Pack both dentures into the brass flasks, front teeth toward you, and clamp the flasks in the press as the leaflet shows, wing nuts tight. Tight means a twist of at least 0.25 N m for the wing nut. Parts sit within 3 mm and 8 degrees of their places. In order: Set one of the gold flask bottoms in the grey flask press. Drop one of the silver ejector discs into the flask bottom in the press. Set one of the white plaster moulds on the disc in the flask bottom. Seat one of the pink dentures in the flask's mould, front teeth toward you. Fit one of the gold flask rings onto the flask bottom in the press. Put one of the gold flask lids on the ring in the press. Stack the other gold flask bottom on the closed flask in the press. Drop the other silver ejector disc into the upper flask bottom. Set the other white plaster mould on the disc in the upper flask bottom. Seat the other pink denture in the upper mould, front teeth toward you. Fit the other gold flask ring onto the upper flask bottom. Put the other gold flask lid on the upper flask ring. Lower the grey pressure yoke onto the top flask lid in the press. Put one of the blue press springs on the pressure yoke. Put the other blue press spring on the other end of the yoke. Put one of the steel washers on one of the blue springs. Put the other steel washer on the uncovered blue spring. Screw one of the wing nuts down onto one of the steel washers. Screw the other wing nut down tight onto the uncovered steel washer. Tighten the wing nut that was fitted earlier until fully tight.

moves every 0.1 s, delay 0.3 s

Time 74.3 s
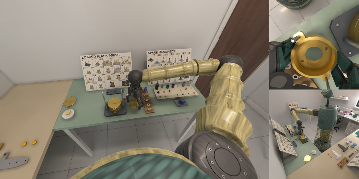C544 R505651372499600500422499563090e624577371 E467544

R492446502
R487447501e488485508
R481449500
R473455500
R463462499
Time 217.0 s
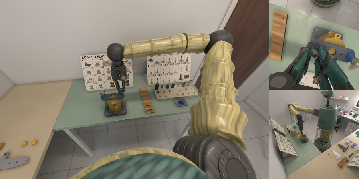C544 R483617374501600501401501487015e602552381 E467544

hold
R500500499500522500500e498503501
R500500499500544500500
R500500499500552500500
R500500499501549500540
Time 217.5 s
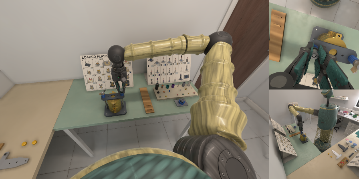C544 R483619374500600501400500490015e602554381 E467544

R500500499501531500540
R500500499500512500538
hold
R499498499
R500492499
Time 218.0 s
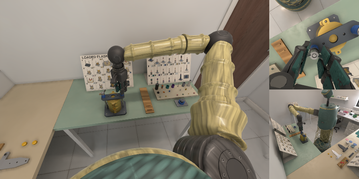C544 R483620374500600501420500560053e602552381 E467544

R503487498
R507490501
R512496505
R520500511e522510491
R527500513e527514488
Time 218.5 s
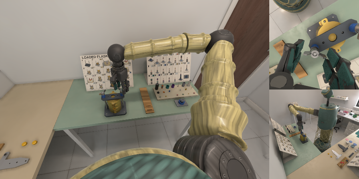C544 R484617374500600501421500561057e603551380 E467544

R528500506
R522500495
R513500483
R505499476
R501499482
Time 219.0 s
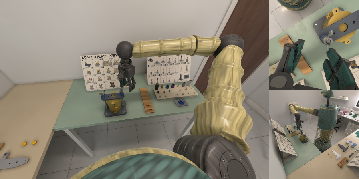C544 R495616377500600501421500561058e616556374 E467544

R500500493
hold
hold
R491500485
R481500473
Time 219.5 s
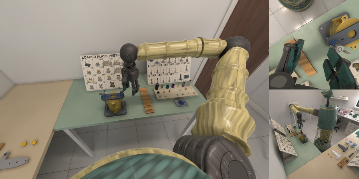C544 R498616371500600501421499561058e618556373 E467544

R474500471
R471499478
R473500490e470492514
R477501502
R485501515
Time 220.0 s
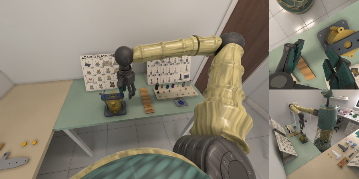C544 R492616362501600501421500561057e610552377 E467544

R493500524
R504499530
R514499532
R522500529
R527501524
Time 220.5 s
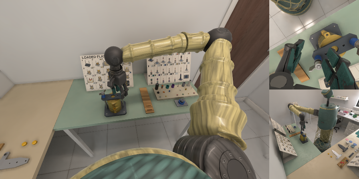C544 R482616365501600501421500561056e600550382 E467544

R528500512
R525500499
R517500486
R509500477e507506496
R498500470
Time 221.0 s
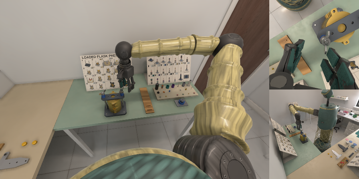C544 R493616378500600500421500561056e612555376 E467544

R488500467
R478499468
R472500475
R471500486
R474501497
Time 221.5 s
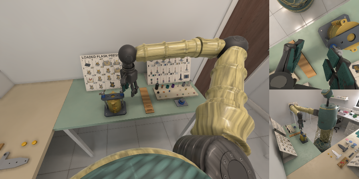C544 R495616366500600501421499561057e614555374 E467544

R480501510
R488501520
R500500527
R510500532e516510495
R519499531e523514492
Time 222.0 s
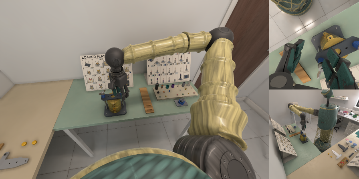C544 R482616363501600501421500561056e599549382 E467544

R526500527
R528501517
R527501505
R520499491
R512499481
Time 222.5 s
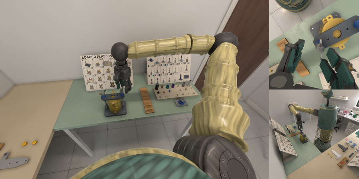C544 R491617377500600500421500561056e612555376 E467544

R502499472
R492500467
R481500467
R474500471
R471501482
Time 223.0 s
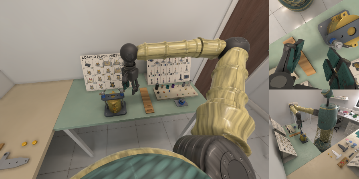C544 R498617371500600501421499561058e617556373 E467544

R473500493e469491513
R477501505e476496510
R484501515e487500506
R495500525e501504501
R506500531e512506496
